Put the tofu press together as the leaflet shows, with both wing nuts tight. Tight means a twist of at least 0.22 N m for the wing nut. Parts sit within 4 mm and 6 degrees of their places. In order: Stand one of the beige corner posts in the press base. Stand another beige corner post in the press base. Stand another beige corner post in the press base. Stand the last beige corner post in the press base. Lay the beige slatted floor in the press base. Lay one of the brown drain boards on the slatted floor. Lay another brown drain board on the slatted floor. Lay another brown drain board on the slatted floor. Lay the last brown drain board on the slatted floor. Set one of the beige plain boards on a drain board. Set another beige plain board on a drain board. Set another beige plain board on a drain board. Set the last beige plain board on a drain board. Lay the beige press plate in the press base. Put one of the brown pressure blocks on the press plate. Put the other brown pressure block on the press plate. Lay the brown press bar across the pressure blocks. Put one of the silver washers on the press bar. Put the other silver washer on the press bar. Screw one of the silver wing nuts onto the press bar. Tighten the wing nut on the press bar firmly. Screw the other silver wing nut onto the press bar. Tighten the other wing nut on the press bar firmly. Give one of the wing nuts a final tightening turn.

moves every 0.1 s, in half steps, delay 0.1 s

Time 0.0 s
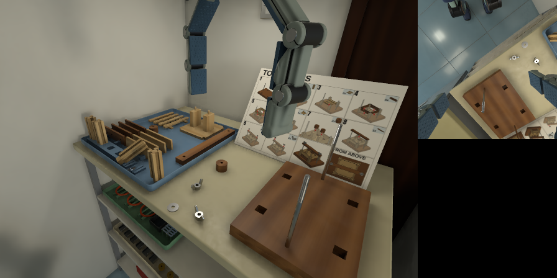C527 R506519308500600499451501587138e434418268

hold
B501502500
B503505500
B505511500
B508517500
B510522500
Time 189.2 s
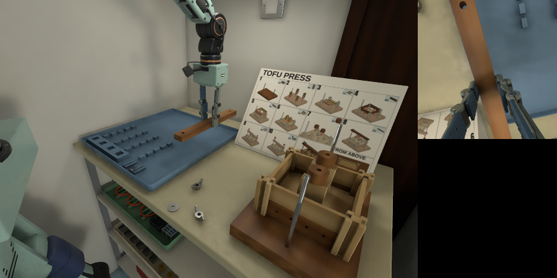C527 R502563416501600499423501564033e450446364

R550434437
R554448429
R554458423
R557468419
R557474417
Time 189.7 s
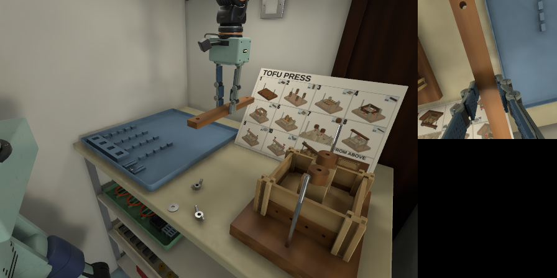C527 R515546398501600499423501564033e452438351

R559476417
R559476415
R559478417e519502475
R559480417
R559480417
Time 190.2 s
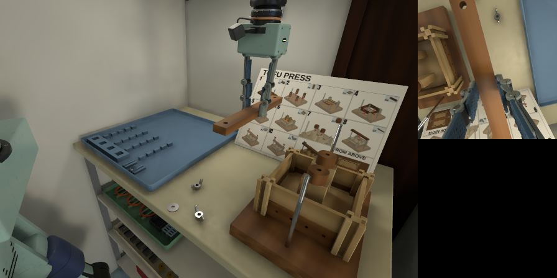C527 R532540375500600499423501564033e458436341

R559480415
R559482415
R559486415
R561490417
R558494423500502498500
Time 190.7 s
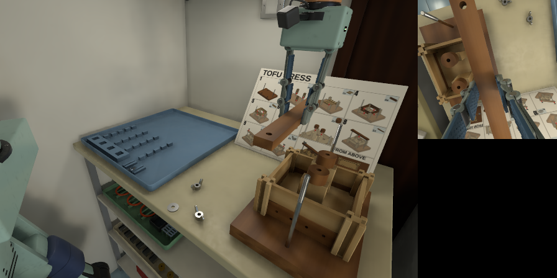C527 R548535352500600499423501564033e466439333

R543510442
R526522463
R513520485
R502510496
hold
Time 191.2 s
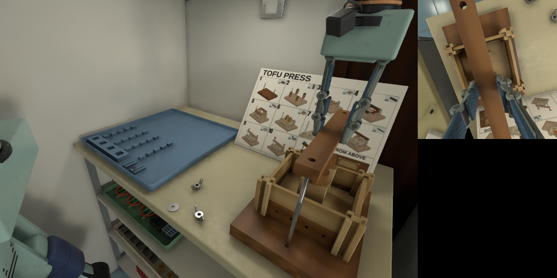C527 R558538338501600499423501564033e474445328

hold
hold
hold
R500504500500500502500
R502508498
R502510498500500502500
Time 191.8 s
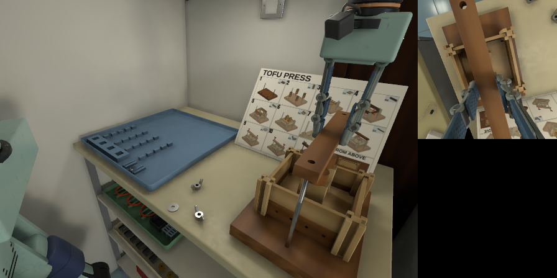C527 R558538338500600499423501564033e474445328

R500508500
R500508500
R500508500
R500520500
R500532500
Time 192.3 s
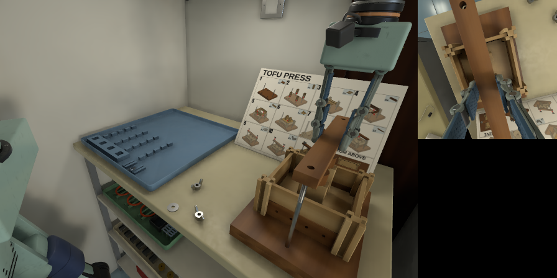C527 R559541338499600499423500564033e476447328

R500536500
R500532500
R498522500
R500512500
R500504500
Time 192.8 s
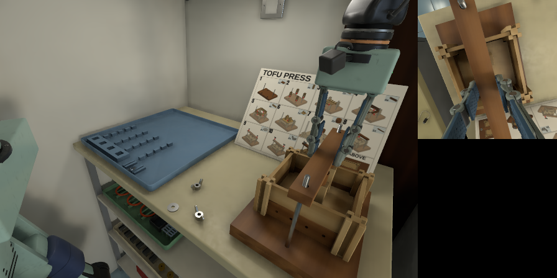C527 R559549338500600499423500564033e477449328

hold
hold
R500502500500500500515
hold
hold
